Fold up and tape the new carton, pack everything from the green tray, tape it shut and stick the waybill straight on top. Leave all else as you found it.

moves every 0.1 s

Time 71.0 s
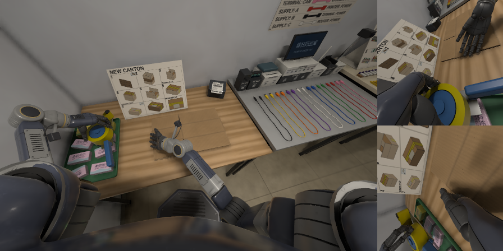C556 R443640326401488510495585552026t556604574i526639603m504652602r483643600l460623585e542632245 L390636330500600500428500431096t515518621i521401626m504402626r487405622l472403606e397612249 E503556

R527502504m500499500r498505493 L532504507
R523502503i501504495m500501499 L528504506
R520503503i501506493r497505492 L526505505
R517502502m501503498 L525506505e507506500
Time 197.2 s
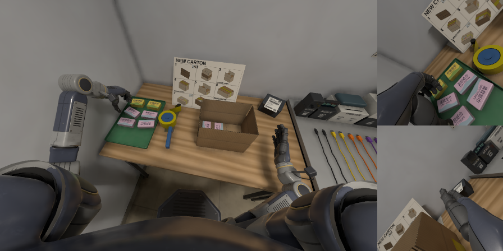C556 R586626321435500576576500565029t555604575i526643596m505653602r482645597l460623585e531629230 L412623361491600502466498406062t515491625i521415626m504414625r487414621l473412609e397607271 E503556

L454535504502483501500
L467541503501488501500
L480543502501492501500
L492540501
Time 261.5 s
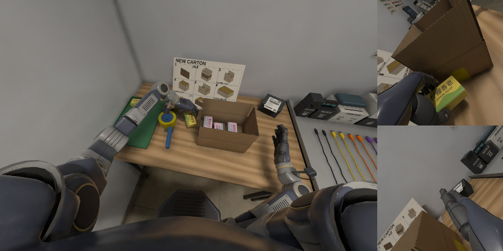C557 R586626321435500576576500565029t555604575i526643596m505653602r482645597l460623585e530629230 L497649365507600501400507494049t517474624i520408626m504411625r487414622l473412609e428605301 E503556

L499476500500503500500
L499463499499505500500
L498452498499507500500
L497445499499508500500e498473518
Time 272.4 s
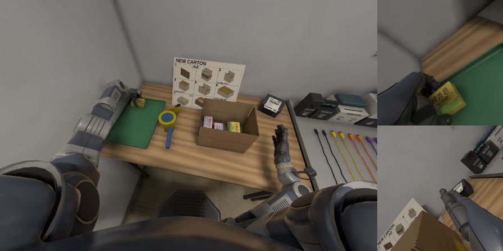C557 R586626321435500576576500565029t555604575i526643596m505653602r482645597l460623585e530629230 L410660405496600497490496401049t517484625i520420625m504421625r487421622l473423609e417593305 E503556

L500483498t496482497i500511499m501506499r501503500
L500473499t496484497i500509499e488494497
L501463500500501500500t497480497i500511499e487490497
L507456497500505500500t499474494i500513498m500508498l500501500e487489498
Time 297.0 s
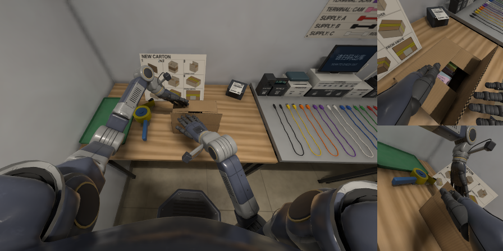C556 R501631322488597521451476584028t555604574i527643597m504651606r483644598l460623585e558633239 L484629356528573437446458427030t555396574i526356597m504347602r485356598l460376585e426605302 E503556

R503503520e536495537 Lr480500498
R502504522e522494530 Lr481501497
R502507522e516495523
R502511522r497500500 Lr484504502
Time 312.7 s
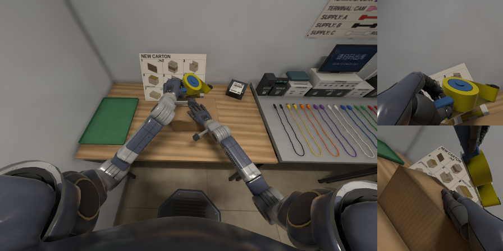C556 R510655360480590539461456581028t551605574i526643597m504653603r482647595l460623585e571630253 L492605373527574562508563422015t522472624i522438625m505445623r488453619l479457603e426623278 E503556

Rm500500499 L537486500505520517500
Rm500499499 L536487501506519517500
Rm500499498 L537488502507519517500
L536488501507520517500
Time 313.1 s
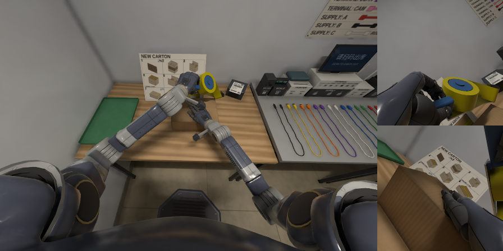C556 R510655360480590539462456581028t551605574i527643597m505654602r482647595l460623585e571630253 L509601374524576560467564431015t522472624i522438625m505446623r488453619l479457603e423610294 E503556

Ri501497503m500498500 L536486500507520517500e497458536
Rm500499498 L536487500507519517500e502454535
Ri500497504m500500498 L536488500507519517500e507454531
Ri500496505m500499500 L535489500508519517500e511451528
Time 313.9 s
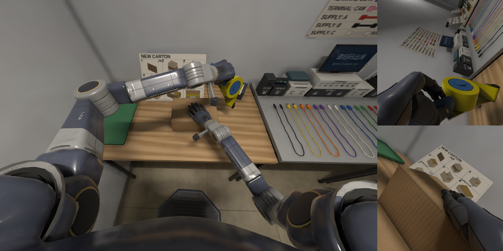C557 R510655360480590539462457582029t551605574i527644596m505654600r482647595l460623585e571630253 L540592374516576563409536481015t522472624i522439625m505446623r488453619l479457603e432566319 E503556

L532491498506519518500
Rm500500501 L530494497505519518500
Rm500498503 L528499496504519518500
Rt499499502 L522509495502520519500
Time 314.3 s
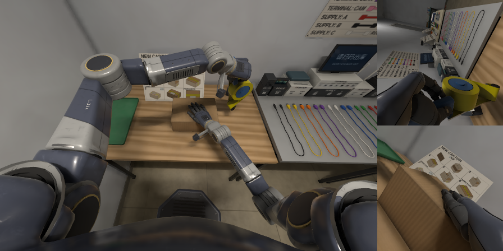C557 R510655360480590539462457582029t551605574i527644596m505655600r482647595l460623585e571630253 L554591374512576564401508510015t522472624i522438625m505445623r488453619l479457603e448552321 E503556

L517518494500519520500
Ri499496505m500499502 L509523494499516517500
Rt500499502 L503523495499512513500
Ri499496504 L499515497500507508500
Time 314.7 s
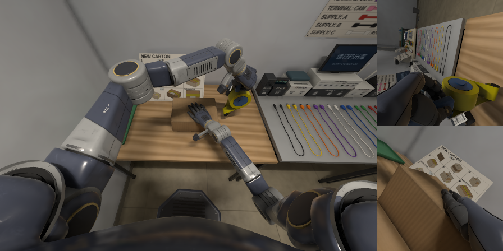C557 R510655360480590539462457582029t551605574i527644597m505655601r482647595l460623585e571630253 L559600372507580560408482534015t522472624i522438625m505445623r488453619l479457603e462556320 E503556

Ri499496504m499498503
Rt499499502m499498502
Ri499496504 L498498499500500499500
hold
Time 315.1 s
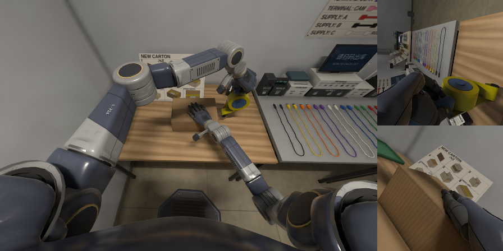C557 R510655360480590539462457581029t551605575i527644597m504654601r482647595l460623585e571630253 L559602371506580560409480536015t522472624i522438625m505445623r488453619l479457603e464557320 E503556

Rm500498501
R501508498m500498502 L491505501
R501509498t500500501i500496505m500497503 L481513502
R501510498 L476513502501500502500e481503504
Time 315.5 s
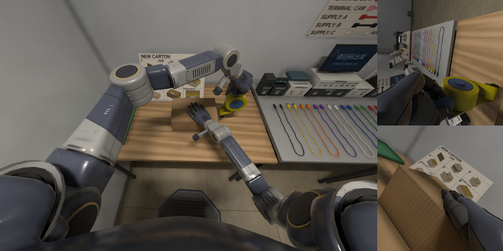C557 R510655360480590539461457581029t551605574i527644596m504654601r482647595l460623585e571630254 L555605372506580560409480536015t522472624i522438625m505445623r488453619l480457602e459559320 E503556

R501510498 L477508500500500504500e486498503
Rm500496504 L482502499500500505500e494496502
R502510498i500496504 L487501499500500507500e500494500
L491502500500500508500r501505497l501502498
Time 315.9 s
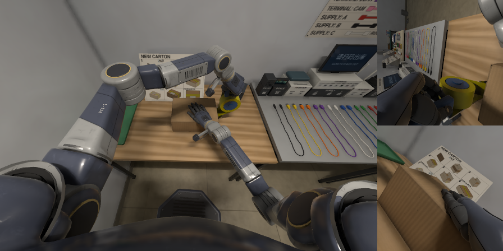C556 R510655360480590539462456581028t552605574i527644596m504654601r482647595l460623585e571630253 L547608372501580560411474536014t525471624i521438626m505446623r489456617l480460601e455557321 E503556

Rt500499502m500496505 L492502500500500508500t492462483r501506496
Ri500495505 L493502500500499507500m500509495r501506496
Rt500498502 L493502500500499507500t490463483
Rt500498502m500495505 L493501500500499507500
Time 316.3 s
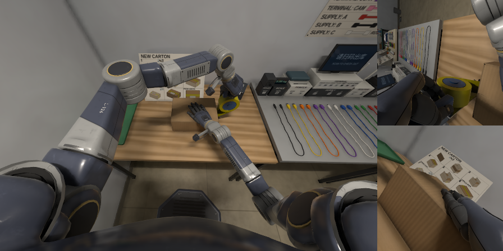C556 R510655360480590539461456581029t552605574i527644596m504654601r482647595l460623585e571630253 L546609372496580560412468537014t527470624i521436626m505445623r489459616l480462599e457556321 E503556

Rt501498502 L494501500501499507500
Rt500499502i499495506m500495505
Rt500499502m500495506
Rt499499502
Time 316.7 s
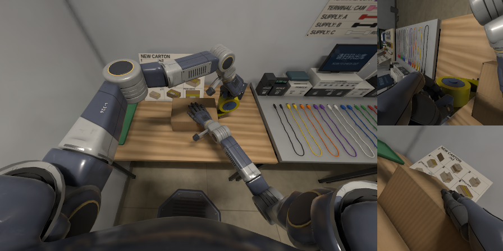C557 R510655360480590539461456581029t552605574i527644597m505654601r482647595l460623585e571630253 L545609372495580560413467536014t527470624i521436626m505445623r489459615l480462599e457556321 E503556

hold
Rt499499502m499495506
Ri498495505 L495500500499502506500
L495498499497506506500
L495495499
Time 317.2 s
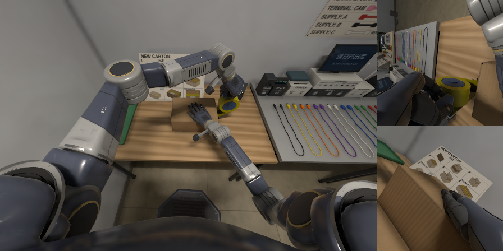C557 R510655360480590539461456581029t552605574i527643597m505654602r482647595l460623585e571630253 L546609372497581559415467541014t527470624i521436626m505445623r489459615l480462599e458556321 E503556

L495490500499501505500
L495485500
L495481500
Rm499495505 L494479500
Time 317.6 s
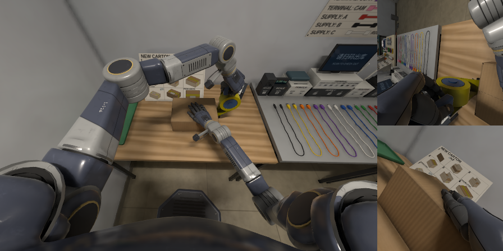C557 R510655360480590539461456581029t551605574i527643597m504654602r482647595l460623585e571630253 L545603372498581558416467542014t527469624i521435626m505445623r489459615l480462599e458554320 E503556

L494477501e507484497
L493476501500500504500e505483497
L491475500500500503500
L483480500500499501500
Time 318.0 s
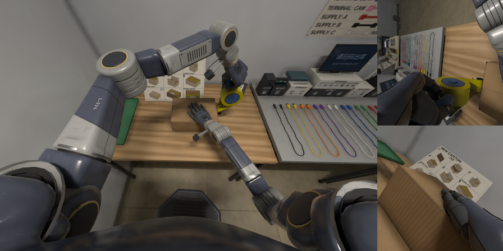C557 R510655360480590539461456581029t551605574i527643597m504654601r482647595l460623585e571630253 L544593372499581558415468543014t527469624i520435626m505445623r489459615l480462599e457549320 E503556

L475487500500499498500
Rm500494506 L470496501500500497500
L469501500500500498500
Ri499495506 L481501499500500499500e480502499
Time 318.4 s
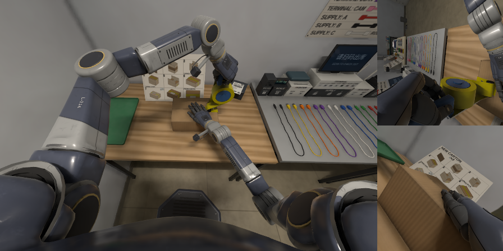C556 R510655360480590539461456581029t551604575i526643597m504654601r482647595l460623585e571630253 L534590372504581559413474542014t526470624i522436626m505445623r489456617l480461600e443550321 E503556

R501510497t500500501 L494501499499500500500r502508495l501502498e494498499
Rt500501500m500494507 Lt491464483l501504497
Ll501505496
R501509498t500500499i500495505 Lt491463483
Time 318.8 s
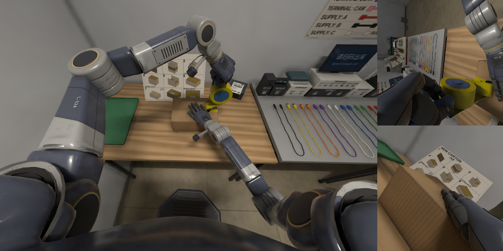C556 R510655360480590539462456581029t552605575i526644597m504654601r482647595l460623585e571630253 L532590372504581559413474542014t526470624i522437626m505446623r488457617l479463599e442549321 E503556

R501502498t498500500 L496501500500499497500
R501493497t499500500m501493507 L491502499501499494500
R497490482497501498500t504499500 L489502499501499494500
R492492462t505499500 L490502499500500494500
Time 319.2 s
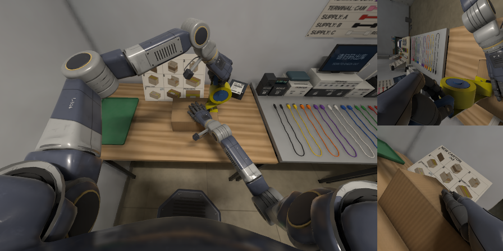C557 R510653357482591537461458582024t551605575i526639601m504649607r482647595l460623585e569631250 L530589372508580560411478541014t525470624i522437626m505446623r488457616l479463598e436551320 E503556

R489495457499501499500i500503497 L490502498500500494500
R489499464i500504496m500504497e431500447 L490503499500500494500
R491507471t501500500m500506495e440492456 L490503500500500494500
R495516481i500502498m500505495e466492472 L489504500500500494500
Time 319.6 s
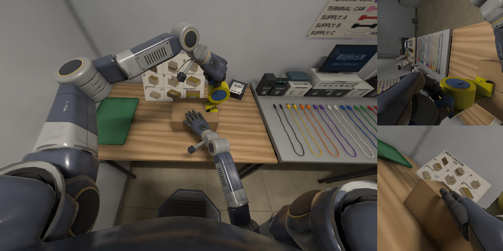C556 R506653342482591537462459583028t556604575i526643598m505652605r482647595l460623585e544632228 L526589372514579560410485541014t525470624i522437626m505446623r488457616l479463598e430554319 E503556

R500518490t499500500m500503496 L490504500500500495500
R502513495t498501500 L494503500
Rt500500499i501499501r500498502
Rt501500500m500498503r500498502
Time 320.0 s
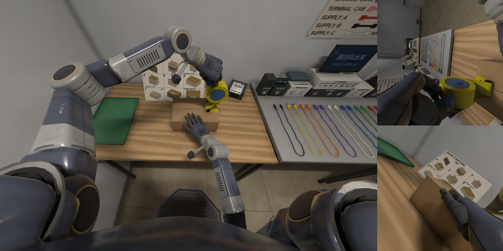C556 R506656340483590539462457582032t555604574i526647593m504657598r482648594l460624584e540630224 L524589372517578560410489541014t526470624i522437626m505446623r488458616l479464598e426557318 E503556

Ri501497504m500497503
Ri501496505r500497503l500498502 L496503500500500498500
Ri501494507m500497503r500495505 L483504499501500495500e479511493
Ri501493508m500494506l500497503 L469504499501500492500e465518486
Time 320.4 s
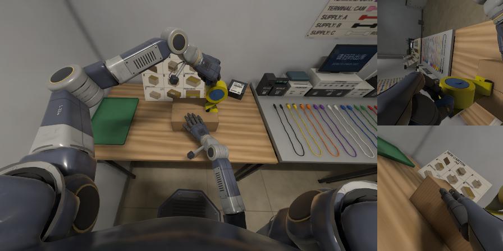C556 R505656340482590539462457582033t556604574i527647593m504657597r482648594l460624583e540630224 L520589372520577560409491541014t526470624i522437626m505446623r488458616l479464597e422558317 E503556

Rm500495505r500496504l500497504 L460504500501500492500e463521483
Ri500493508r500496505 L460503501501500494500l501502498e468522482
Ri500493508m500495505r500496505l500497503 L465503500500500497500l501503497e476515485
Ri500492509m500494506r500495506 L471502499500500499500r502505497l501503496e481509487
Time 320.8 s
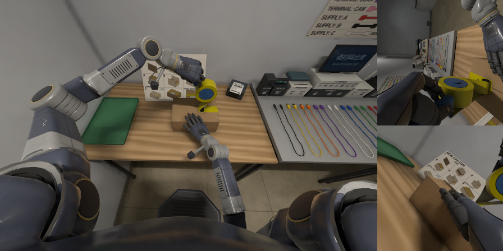C556 R506656340483590539462457582031t556604574i527646594m504655598r482647595l460623585e540630223 L505591372528574561409500541014t526470624i521437626m505446622r488459616l479466596e408567309 E503556

Ri501492509m500494506 L474501499500500499500l501503497e484508488
Ri501491509m500494507r500495506l500497503 L475500499t489463483e486505489
Rm500494507r500495506l500497504 L477500499500500500500e488504490
Ri500491509m500494508r500494507 L481500498500500499500
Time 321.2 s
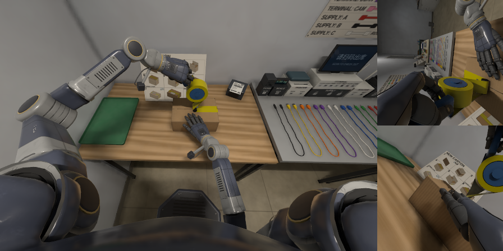C557 R506655340482590540462456582030t556604574i527644595m504654600r482646596l460622585e540630223 L493591371529574561409502541014t527470624i521437626m505446622r488460616l478468595e401570303 E503556

Rm500493508 L490500499
Ri500491509m501491510l500498502
Rm501493508 L502500500
Ri500491509m501493508l501499501
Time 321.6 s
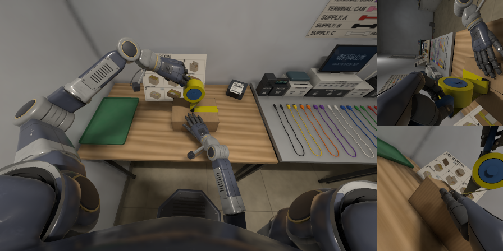C556 R506655340482590540462456581029t556604574i527643596m504653601r482645597l460622587e540630223 L491591371530574561409503541014t526470624i521437626m505446622r488460616l478468595e400571302 E503556

Ri500491510
hold
Ri500491509l500499500 L502501499
Rl500500499
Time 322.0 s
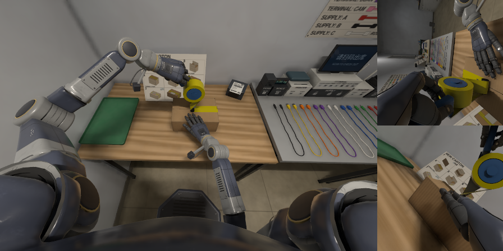C556 R506655340482590540462456581029t556604574i527643597m504653602r482644598l461621586e540630224 L491591371530574561409503541014t526470624i521437626m505446622r488460616l478468595e400571302 E503556

L502502499
Rl500501500
Rm500493507l500500501
Rl500501500 L501501499500500501500
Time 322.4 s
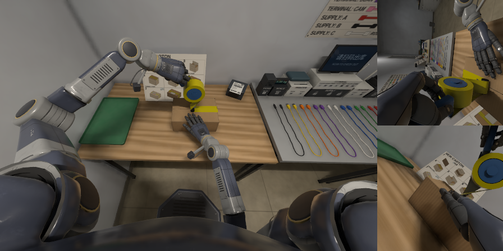C556 R506655340482590540462456581029t556604574i527643597m504653602r482645598l460622586e540630224 L491591371530574561409503541014t526470624i521437626m505446622r488460616l478468595e400571302 E503556

Rr500496505 L498502499501501504500
L493502498501501507500
Ri500492509l500501499 L478503499501501505500r502505497
Rr500495505l499501498 L460505500500501501500r503506495l502502497e482508481
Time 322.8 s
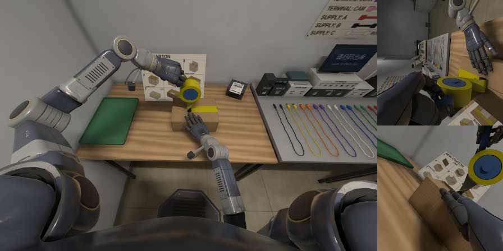C556 R505655340482590540462456581030t556604574i527644597m505654601r483645598l460624585e540630224 L484591371528574561409499542014t527470624i521437626m505446622r489461615l479470593e398571301 E503556

Rr500494506 L450506500500500498500r504507494l501503496e479511476
Ri500491509m500493508r500495505 L448506500500500498500r503507494l501504495e482513476
Ri500490509r500496504l500501499 L453506501500500497500e486512479
Rl500501499 L460506501500500496500t487464484r503505496e490512482
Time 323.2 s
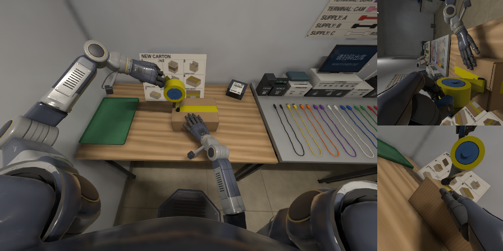C556 R506655340482590541462456581029t556604574i527643597m504654602r482645598l460623586e540630224 L463593371534571562410506542013t528470624i521437626m505447622r490462614l479472590e390577290 E503556

Ri500492508 L460508500500500493500e493518481
Ri500492508m500494507l500501498 L455511500500500489500e495521480
L455515500500500486500e499524482
Rm500493507 L459518500500500484500e504525486
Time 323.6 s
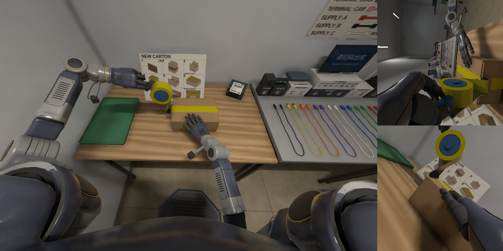C556 R506655340482590541462456581030t556604574i527644597m504654602r482645597l460622586e540630223 L445599371547564561413524542013t528471624i521437626m505448622r490462614l478471591e389587281 E503556

Rm500491509l500501499 L466517500500500481500m500508495e508524492
L470519499500500481500e509520495
Rm500494506 L475520499500500481500
Rl499502497 L479520500500499482500
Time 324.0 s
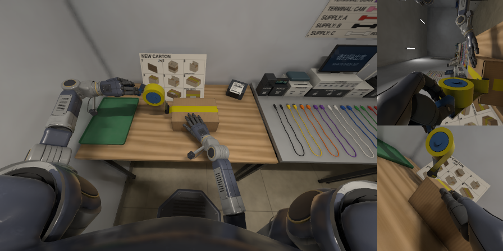C556 R506655340482590541463456581029t556604574i527643597m504654602r482645598l460623585e540630223 L432607371563548561423547542013t529471624i522438626m506448622r490462614l478471591e393596279 E503556

Rm500493507 L483522500500500483500
Rm500493507 L485523499500500483500i499519493
Rl500501498 L491517499500500488500
L498506499500500495500
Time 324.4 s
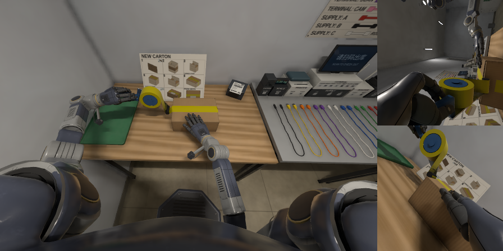C557 R506655340482590541463456581029t556604574i527643597m504653602r482645598l460623585e540630223 L427616371571534561434562542013t529471624i522438626m506448622r490462614l478471591e399599284 E503556

hold
Rl500501498 L501498498
L501499498500500499500
Rl500500499 L501498499
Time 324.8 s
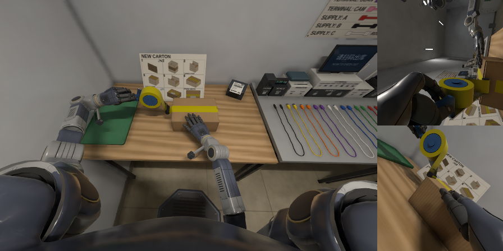C556 R506655340482590541463456581029t556604574i527643597m504653602r482645598l460622586e540630223 L427615370571534561434562542013t529471624i522438626m506448622r490462614l478471591e399600284 E503556

L502498500501500499500
L505500501505502498500
L507501501507503498500
Rl500501498 L508500500504502498500
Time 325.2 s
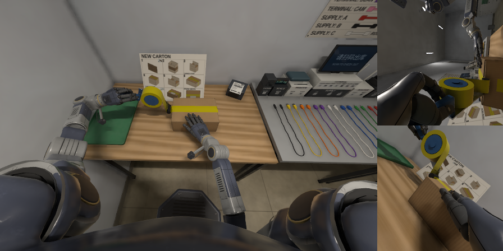C557 R506655340482590541462456581029t556604574i527643597m504653602r482645598l460622587e540630223 L429616371573529562436560548013t529471624i522438626m506448622r490462614l478471591e400599287 E503556

Rl500502497 L510500499501500497500
Rr500497504 L515497498
L519494498e499507492
Ri500492509l499502496 L521493499i499517494
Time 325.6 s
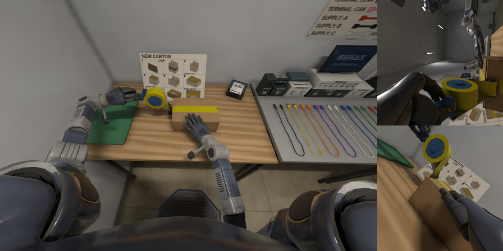C556 R506655340482590541463456581029t556604574i527643597m504653602r482645598l460622586e540630223 L434615371573529562435560548013t528474624i522441625m506450620r489462614l475469593e401602284 E503556

Rr500496504l499502496 L520494499t487460483i499515494m499507495
Rl499503495 L514496499500501497500i498513495m499508495l506506493
Ri500493507l499503494 Lt488458483m499508495r503506495
Rm501494507r501497503l500502497 Li498512495m499508494
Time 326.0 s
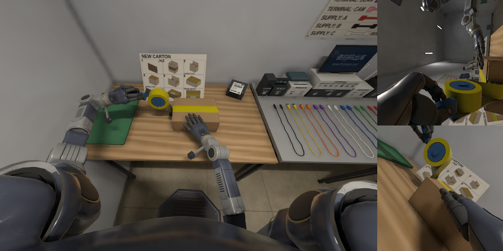C556 R506655340482589541463455581029t556604574i526643597m504653602r482645598l460623585e540630223 L437614371573530562435559548014t528475625i522442625m507451620r489461615l474468595e401603283 E503556

Rl500501498
Ri501492508 L505499499
R500509497m502493507r501497503l500501499 L506503499
Rm502494507 L507508499
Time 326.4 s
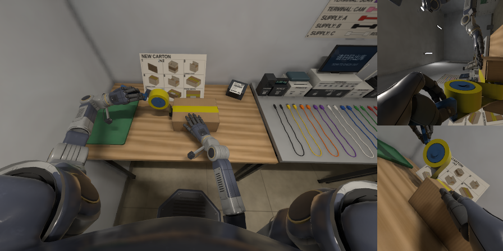C556 R506655340482589541463455582029t556604574i526643597m504653602r482644598l460623586e540630223 L438616372573530562435559548014t528476625i522443625m506451620r489461615l474468595e401603283 E503556

L509511498
Rl500502498 L510512498
L509510499i499512495
Ri501493507m502495506 L507507500500501498500i499513495
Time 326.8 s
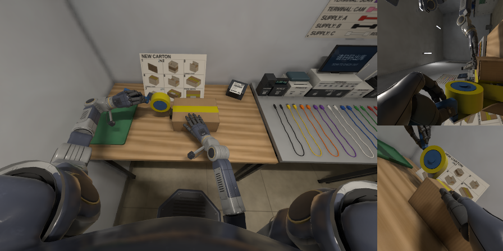C556 R506655340482589541463455582029t556604574i526643597m504654602r482644598l460624584e540630223 L439621371572531562434558548014t528476625i522443625m506451619r489461615l474467595e403604284 E503556

L502502501500501507500
Rm502494506r501498503 L499493501501501516500i498514494
Rm501494505 L501478500501500523500e477481491
Rm501493506 L503468499501500526500l503504496
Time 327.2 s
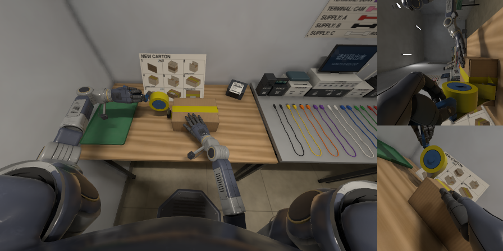C556 R506655340482589541463455581029t556604574i527643597m505653603r483645598l460624584e540630223 L438616372560551561420536549013t529475625i521443625m506452619r490464613l478471591e397599282 E503556

Rm501494506 L497462498501500523500
Rm501495504r501499502 L489462499500500518500
Rm501495504 L484466500500500512500e486469503
Ri500494506m501495503r500499501 L485470500501500508500
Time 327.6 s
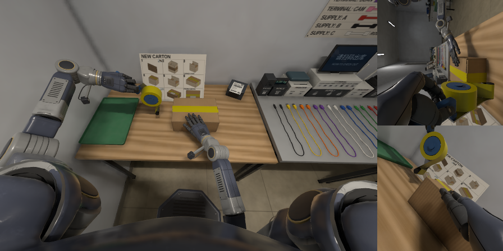C556 R506655340482589541463455581029t556604574i527643598m505653603r483645598l460624584e540630223 L433602372545565561414514549013t529475625i521442625m506451619r490464612l478472591e388585282 E503556

Rm501496502r500499500 L490472499501500507500
Rm501497501 L495476499501500505500
Rm501495503r501498502 L499487499
Rm501499501r501497503 L501495499500500500500
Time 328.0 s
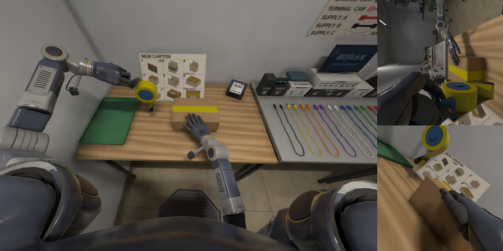C556 R506656340482590540463456582030t556604574i527644596m505654600r482646596l460624584e540630223 L430595372541568561413508549013t529474625i521442625m506451619r490464612l478472591e386578283 E503556

Rm501499500
Rm501496505r501497504
R500505497m500495506r501496504 L502497500501499498500
R500498497i501492509m500495507 L507490505500495493500
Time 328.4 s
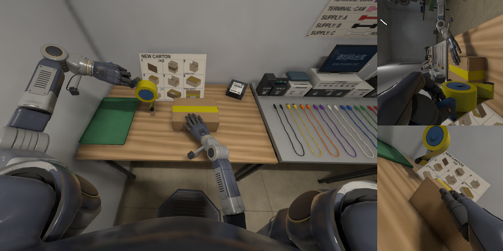C556 R506655340482590540463456582029t556604574i526643597m504653601r482645597l460624584e540630223 L431594372541567562413509548013t529474625i521442625m506451619r490464612l478472591e386578283 E503556

R499489491494500498500m500499502r501496504 L513482510500490488500
R498480474489503496500m501498503r501498503 L518479513500486483500e502513496
R499475460486506494500i501494505r500501500 L520478513500484479500
R504482456485505493500i500501499m500501500r499502498e489492484 L518481512499483477500
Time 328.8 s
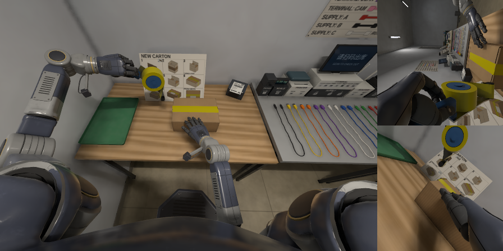C557 R505647327489596526466472590024t556604574i527636605m505651604r483643600l460624584e532626218 L439585379543556570410534528013t529474625i521442625m506451619r490464612l478472591e388584281 E503556

R506498460485502494500i500506494m499502498r499502497e510500491 L516485512499483477500
R507518475487501496500i500507493e509502496 L516489512499483477500
R505530491491500497500r500501499 L516493510498483476500
R503527504495500498500i499502497m500501499 L513496508498483476500
